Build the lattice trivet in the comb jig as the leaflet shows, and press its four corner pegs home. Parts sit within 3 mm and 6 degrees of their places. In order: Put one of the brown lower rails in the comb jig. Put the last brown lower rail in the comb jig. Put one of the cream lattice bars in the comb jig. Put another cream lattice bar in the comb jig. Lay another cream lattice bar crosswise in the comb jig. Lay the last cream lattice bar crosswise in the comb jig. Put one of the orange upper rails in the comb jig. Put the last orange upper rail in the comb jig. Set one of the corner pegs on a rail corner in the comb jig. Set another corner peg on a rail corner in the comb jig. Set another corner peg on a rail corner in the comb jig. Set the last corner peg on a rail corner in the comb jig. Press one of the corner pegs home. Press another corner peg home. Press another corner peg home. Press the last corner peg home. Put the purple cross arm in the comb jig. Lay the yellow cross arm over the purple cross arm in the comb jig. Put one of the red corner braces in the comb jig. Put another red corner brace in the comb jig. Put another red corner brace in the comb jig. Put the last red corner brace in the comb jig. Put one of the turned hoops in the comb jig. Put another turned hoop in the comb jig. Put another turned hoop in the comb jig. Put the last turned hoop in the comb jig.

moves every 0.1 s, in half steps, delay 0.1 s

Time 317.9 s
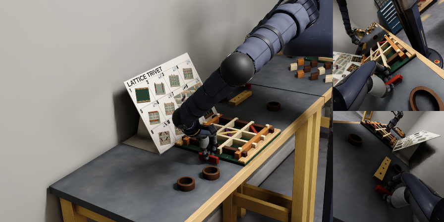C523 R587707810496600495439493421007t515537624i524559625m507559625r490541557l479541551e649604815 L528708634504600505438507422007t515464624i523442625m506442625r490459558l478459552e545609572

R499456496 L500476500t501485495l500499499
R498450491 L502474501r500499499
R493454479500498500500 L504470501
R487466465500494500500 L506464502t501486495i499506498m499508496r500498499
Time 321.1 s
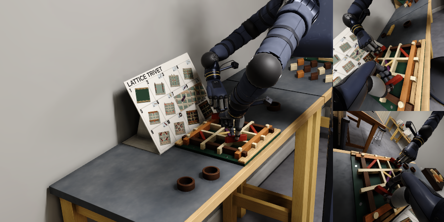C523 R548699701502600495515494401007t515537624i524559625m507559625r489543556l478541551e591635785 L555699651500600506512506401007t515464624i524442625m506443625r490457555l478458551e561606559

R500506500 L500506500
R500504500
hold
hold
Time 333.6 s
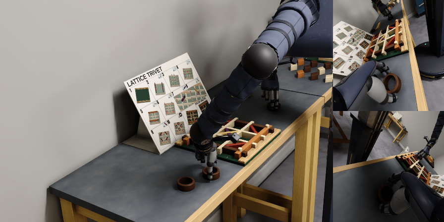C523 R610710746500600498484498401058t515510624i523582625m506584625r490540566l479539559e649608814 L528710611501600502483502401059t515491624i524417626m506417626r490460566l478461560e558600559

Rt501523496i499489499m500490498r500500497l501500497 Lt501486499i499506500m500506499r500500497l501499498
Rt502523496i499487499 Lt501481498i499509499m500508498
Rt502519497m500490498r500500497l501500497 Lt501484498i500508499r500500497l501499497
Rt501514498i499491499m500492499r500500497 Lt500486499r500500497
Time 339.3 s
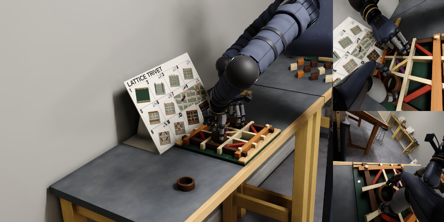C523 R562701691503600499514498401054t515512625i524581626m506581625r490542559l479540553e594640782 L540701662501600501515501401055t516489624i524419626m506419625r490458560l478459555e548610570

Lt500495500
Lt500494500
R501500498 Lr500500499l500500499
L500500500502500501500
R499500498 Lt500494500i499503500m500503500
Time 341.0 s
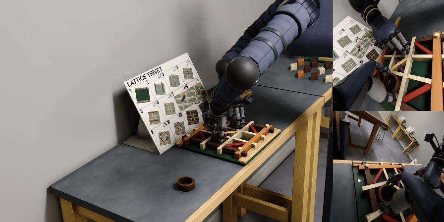C523 R562703690503600499514498401054t516512625i524581626m506581625r490542559l479540553e594641781 L540703662500600502515502401055t515489624i524419625m506419626r490459561l479460555e548612570

hold
Lm500502499
Lt500495500
hold
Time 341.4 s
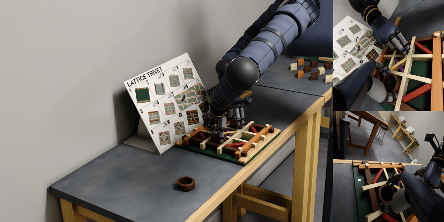C523 R562704691503600499514498401054t516512625i524581626m506581625r490542559l479540553e594641781 L540704662500600502515502401055t515489624i524419625m506419626r490459561l479460556e548612571

Lt500494500
Li500503500m500503500r500500499l500500499
Lt500493500r500500498
Rt500505499 Lt500495500m500502500r500500499
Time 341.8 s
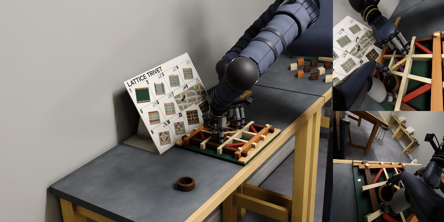C523 R562704690503600499514498401054t516512625i524581626m506581625r490542559l479540553e594641781 L540704662500600502515502401055t515489624i524419625m506419625r490459561l479460555e548612571

Rt500502500i500499500m500499500 Lt500498500i500501500m500501500
Rt500499500i500501500m500501500 L500500500t500501500i500499500m500499500r500500501l500500501
Rt500498500i500502500m500502500 Lt500502500i500497500m500498500
Rt500497500i500504500m500504500 Lt500504500i500496500m500496500
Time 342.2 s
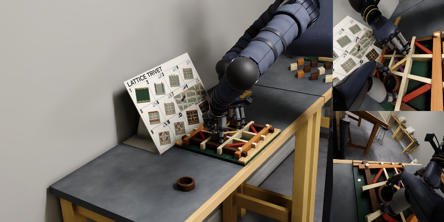C523 R562704691503600499514498401056t515511625i524582626m506582625r490542559l479540553e594641781 L540704662500600502515502401056t515490625i524419625m506419626r490459561l479460555e548612571

Rt500496500i500505500m500505500 Lt500505500i500495500m500495500
Rt500495500i500506500m500505500r500499503l500499502 Lt500507500i499495500m500494500r500500502l500500502
Rr500499505 Lr500501503l500501502
Rm500502500 Lt500502500l500501503
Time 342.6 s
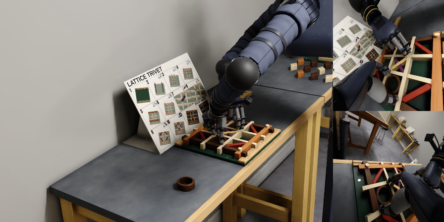C523 R562704691503600499514498401064t515507625i524587626m506587625r490542560l479540554e594641781 L540704662500600502515502401066t515494625i524414626m506414626r490459561l479460556e548612571

Rr500499503l500500502 Lt500499500i500499500r500501503l500500502
Rr500500502
R502498501l500500502 L500498500
R500496500r500500501l500500502 L500496500l501500501
R500494500 L502494501
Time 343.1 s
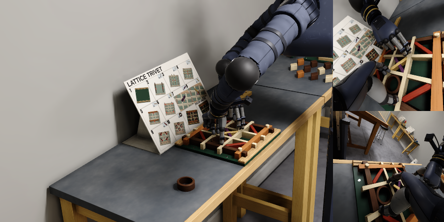C523 R562703691503600499514498401068t515505624i524589626m506588625r490541565l479540557e594641781 L540704662500600502515502401069t515496625i524412626m506411626r490460565l478461559e548612571

R500492500l500500502 L500494500
R500492500 L500492500
R500488500 L499488502
R500484500 L499482502
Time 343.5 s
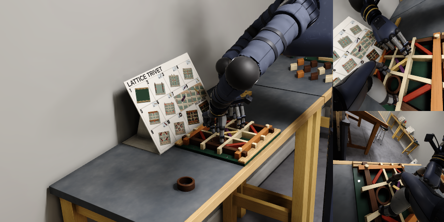C523 R562702690503600499514498401068t515505624i524589626m506588625r491540566l479539559e594641781 L540702662500600502515502401069t515496625i524412626m506411626r490460566l479461560e548611570

R500480500 L500480500
R500480500 L501480498
R500482500500498500500e490490508 L502482501
R500486500 L502486501
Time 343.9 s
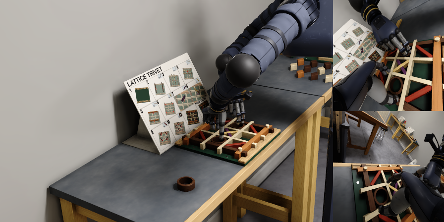C523 R562698690503600499514498401068t515505624i524589626m506588625r491540566l479539559e593640782 L540698662500600502515502401069t515496625i524412626m506411626r490460566l479461560e549609569

R500490500500500500500 L498492499
hold
L500498500
hold
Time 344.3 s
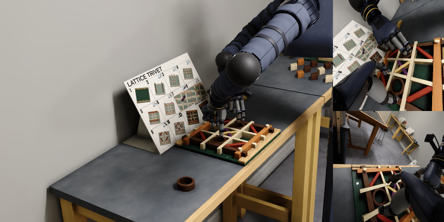C523 R562696690503600499515498401068t515505624i524589626m506588625r491540566l479539559e592638783 L540696662500600502515502401069t515496625i524412626m506411626r490460566l479461560e549608568

hold
hold
R503498513500504500500t500498500i500502500m500502500 L496500491500502500500t500502500i500498500m500498500
R505498528500506500500 L491500481500506500500e495476496
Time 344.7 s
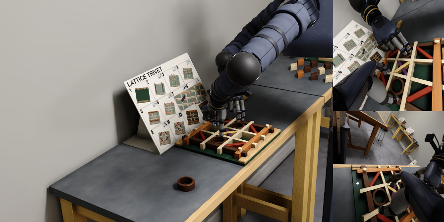C523 R562696691503600499514498401069t515505624i524589626m506588625r491540566l479539559e592638783 L540696662500600502515502401069t515496625i524412626m506411626r490460566l479461560e549608568

R507500550499512502500 L483500464500508500500e493462494
R511500567499516502500 L476500452500510500500e492452492
R512500570500516500500 L472500449500512500500e493454494
R511498565500516500500 L471500453499510502500e502468492
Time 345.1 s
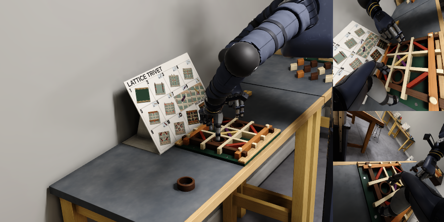C523 R563696703502600498505498400072t515503624i524590626m506590625r491540566l479539559e600636791 L536696653500600502508502400073t515497625i524410626m506410626r490460566l479461560e548600567

R511500567500516500500 L472500451498510501500e517486484
R513500574500518500500 L470500442498512499500
R512498578499520502500 L469500440501514498500
R513500582499520502500 L469498440502514501500
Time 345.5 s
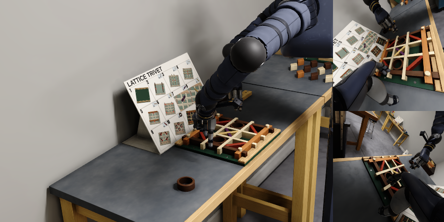C523 R566695719501600498491498400072t515503624i524590626m506590625r491540566l479539559e612630802 L529696641500600502500502400073t515497625i524410626m506410626r490460566l479461560e551596563

R513500582500520500500 L469498440500514500500
R507500581502520501500 L469500440500514500500
R501500579502522501500 L469502440500514500500
R493500579500522500500 L467500437500514500500
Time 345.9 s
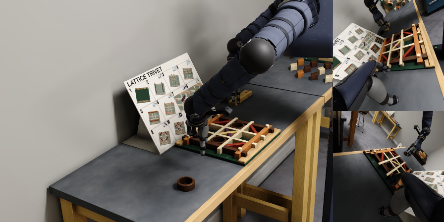C523 R568695735500600498477498403072t515503624i524590626m506590625r491540566l479539559e625622810 L523696629500600502490502401073t515497625i524410626m506410626r490460566l479461560e556596560

R489502580500522500500 L465498439500514500500
R482502580500522500500 L465500439498514499500
R478500579500522500500 L466500441498512499500e490498508
R472500579500524500500 L466500441498512501500
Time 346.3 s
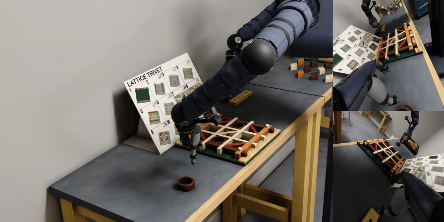C523 R564695755499600498459498409072t515503624i524590626m506590625r491540566l479539559e634615813 L515695613501600502478502402073t515497625i524410626m506410626r490460566l479461560e557597559

R473502578500524500500 L466500441499514502500
R471502575500524500500 L470502442500512500500
R473502569502522501500 L476506450498510499500
R477508560502518501500 L483512464498508499500
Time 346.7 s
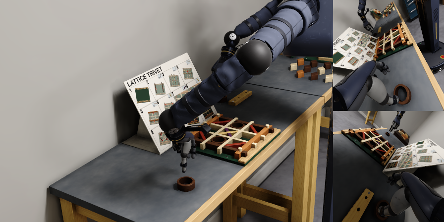C523 R558695772499600498443498418072t515503624i524590626m506590625r491540566l479539559e636611814 L508696600500600502470502405073t515497625i524410626m506410626r490460566l479461560e555597561

R485516546500514500500 L489518480
R493522525 L494524490
R498526508 L501526498
R499526502 L501522498500502500500
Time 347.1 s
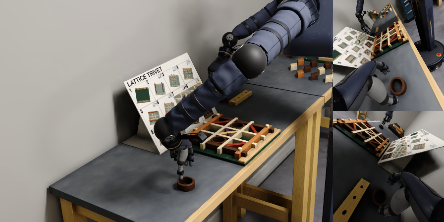C523 R555699780499600498436498423072t515503624i524590626m506590625r491540566l479539559e636612814 L506700596501600502467502406073t515497625i524410626m506410626r490460566l479461560e552601564

R500522500 L501518498
R501514498 L500512500
R500508500 L500506500
L502502501
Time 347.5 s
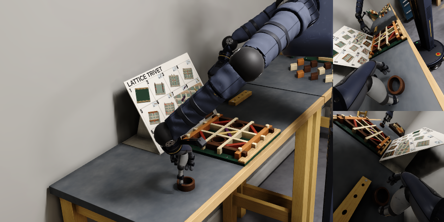C523 R555703780499600498436498423072t515503624i524590626m506590625r491540566l479539559e635615813 L506703596501600502466502406073t515497625i524410626m506410626r490460566l479461560e551603565

R502502501500502500500 Le496494501
Re496494505 L500500500
hold
hold
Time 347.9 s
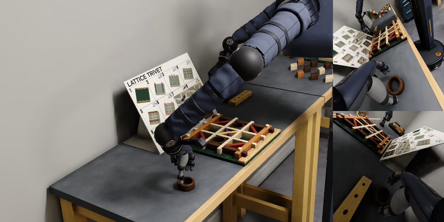C523 R555704780499600498436498423072t515503624i524590626m506590625r491540566l479539559e635615813 L506704596501600502466502406073t515497625i524410626m506410626r490460566l479461560e550603566

hold
R501502498 L500504500
R501506498 L500508500
R500512500502498501500 L500512500
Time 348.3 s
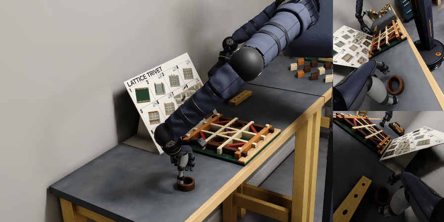C523 R555704780499600498436498423072t515503624i524590626m506590625r491540566l479539559e635615813 L506704596501600502466502406073t515497625i524410626m506410626r490460566l479461560e550603566

R500516500 L501516498499498502500
R500516500 L501516498
R500516500 L500514500
R500514500 L502514501
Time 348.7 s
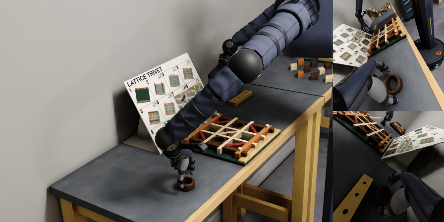C523 R555708780499600499436498423072t515503624i524590626m506590625r491540566l479539559e634617812 L506708596500600502467502406073t515497625i524410626m506410626r490460566l479461560e550605567

R500512500 L502512499
R500508500 L500508500
R500504500 L499504502
L500502500
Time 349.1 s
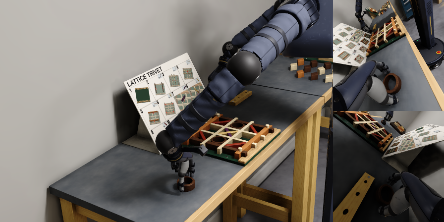C523 R555710780499600499436498423072t515503624i524590626m506590625r491540566l479539559e633618812 L506710596500600502467501406073t515497625i524410626m506410626r490460566l479461560e549607568

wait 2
Rt500504500i500497500m500496500 Lt500497500i500503500m500504500
Rt500510500i500490500m500495500 Lt500490500i500510500m500510500
Rt500505500m500495500 Lt500491500i500504500m500504499l500500499
Rt500504500i500497500m500495500 Lt500499500m500502500l499500500
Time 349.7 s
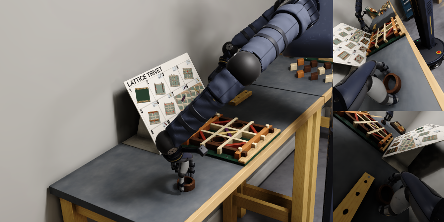C523 R555710780499600499436498423065t515507625i524587626m506587625r491540566l479539559e633618812 L506710596500600502467501406066t515494625i524413626m506414626r490460566l479461560e549607568

Rt500503500i500498500m500495500 Lt500497500i500503500m500503500
Rt500505500i499497500m500498500 Lt500489499i500507499m500507499r500500499l500500499
Rt501519498i499489499m500493499r499500498l500500498 Lt500498500i500502500m500503500r500500501l501500500
Rt502530494i499483497m500487497r500500497 Lt500496500i500502500m500503500r499500500
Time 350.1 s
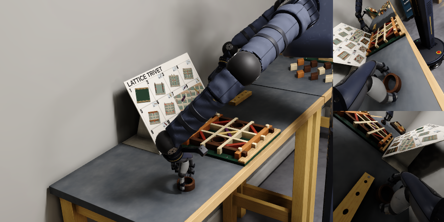C523 R555710780499600499436498423056t515511625i524582626m506582625r491540566l479539559e633618812 L506710596500600502467501406056t515488625i524418625m506418625r490460566l478461559e549607568

Rt502527495i499484498l501500497 Lt501488499i499506500m500506499r500499498l500500498
Rt501522496i499486498m500489498r500500497 Lt501481497i499509499m500509498r500500497l500500497
Rt501516498i499489499m500493499r500500497l501501498 Lt501482498r500500497
Rt501512499i499491499m500495500l500500498 Lt501484498i499509499m500509498r500500497l501499498
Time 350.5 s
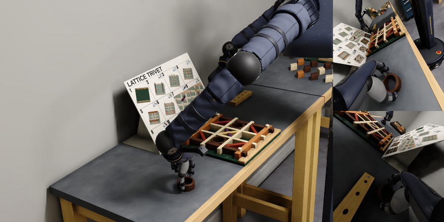C523 R555710780499600499436498423052t515514624i524580626m506581625r490540562l479539557e633618812 L506710596500600502467501406054t515487625i524419625m506419625r490460564l479461557e549607568

Rt501509499i499493499m500497500r500500497l500500498 Lt501488499i500507500m500507499r500500497l501499498
Rt501506500i499494500m500498500l500500498 Lt500491499i500505500m500506499r500500497l501499498
Rt501505500i499495500r500501498l500501498 Lt500493500i500504500m500505500r500500497l500500498
Rt501503500i499496500m500499500l500501499 Lt500496500i499503500m500504500r500499498l500500498
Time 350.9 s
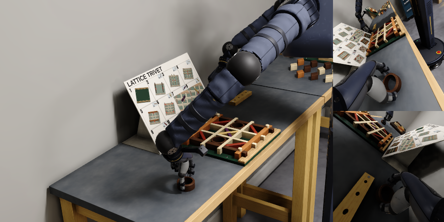C523 R555710780499600499436498423054t515512625i524580626m506581625r490540559l479540554e633618812 L506710596500600502467501406054t515488624i524419626m506419625r490460560l479460554e549607568

R500496500r499501501l500500501 L500496500m500503500
R500492500t501506500 L500492500l500500501
R500484500t501508499i499495499m500498499 L500486500t500493499m500503499l500500501
R500478500t501509499r500501500 L499480502t501491499m500504499r499499500
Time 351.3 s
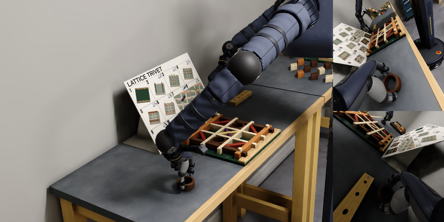C523 R555709780499600499436498423054t515511625i524580626m506581625r490541559l479540554e633618812 L506709596500600502467501406055t515489625i524419626m506419626r490459559l479460553e549606567

R501470498r500501499l500501499 L500472500i500504499l500499499
R501462496t501507500m500498500 L502466501r500499499
R500454494 L505458505t500493499r500499499
R499450487 L506454508t500493500i500503500
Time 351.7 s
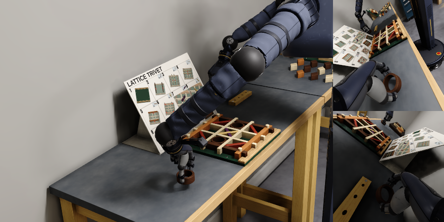C523 R555703779499600499436498423054t516512624i524581625m506581625r490542559l478541554e635614813 L506703596500600502467501406054t515488624i524419625m506419625r490458558l478459553e551603565

R505458474499496498500 L511458513t500494500
R511470459498492499500t500508499r500500499l501500499 L521466522501498498500m500503499r500500501
R518484441500488500500 L533478538501494498500l501501501
R522496425500486500500 L545490549500492500500t500492500i499503500
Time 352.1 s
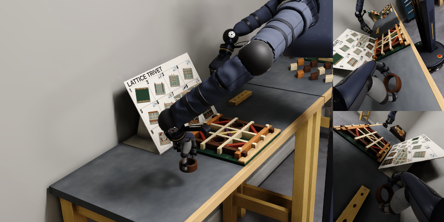C523 R557693772499600499440498420054t516512625i524580625m506581625r490542558l479541553e637610815 L510694600500600501468501405055t515489625i524419625m506420625r490458558l478459553e556598560

R524500418500484500500 L551496555500492500500m500504500
R527500416500484500500 L555498558501490498500t500491499i499504500r500500499l500499499
R523498417498484499500 L554500560501490498500
R520500418498484499500t500506500i500495500e475518493 L552500560502490501500m500505499r500500498l500499498
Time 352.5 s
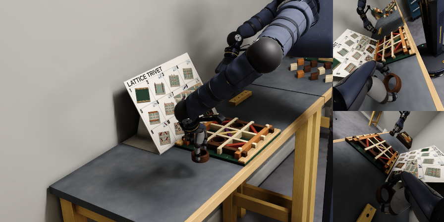C523 R562693754499600499450498414054t515512624i524580625m506581625r490542558l479541553e635613814 L521693613501600501475501403054t515488625i524419625m506419626r490458559l479459553e561595557

R509500420500484500500 L552500560502490501500
R497498420500484500500r500500501l500500501 L552500560500492500500t501493500i500504500m500504499
R484498423500484500500t501507500 L552500560500492500500t501494500i500503500l500500501
R473500424500484500500 L552500560500490500500r500500501l500501501
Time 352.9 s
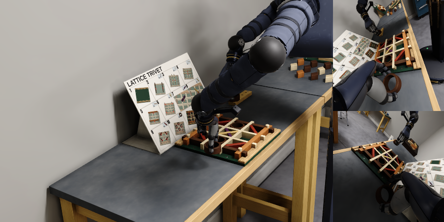C523 R564693738499600498459498409054t515511624i524580626m506581625r490542558l479541553e628619811 L531693625500600501481501402054t515488624i524419625m506419625r490458557l478459552e562595556

R465500424500484500500 L552500560500490500500t500494500r500500502
R458498424500484500500 L552500560500490500500t500493500e480504511
R456498426500484500500 L552498560500490500500t500492500
R456498426499484502500 L554498560500492500500
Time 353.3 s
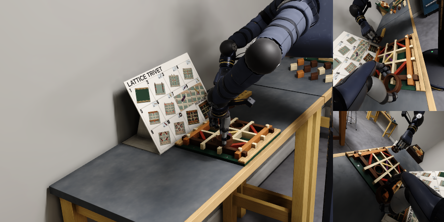C523 R556693721500600499471498404054t515512625i524580626m506581625r490542559l478541553e613628803 L543693638500600501488501401055t516489625i524419626m506420625r490458559l478459553e560596557

R456500426499484502500 L556500561501492498500r500500499
R456498426500484500500 L554500560502490501500t500492499
R456498426500484500500 L554500560502490501500
R455498428499484502500 L552500560500490500500
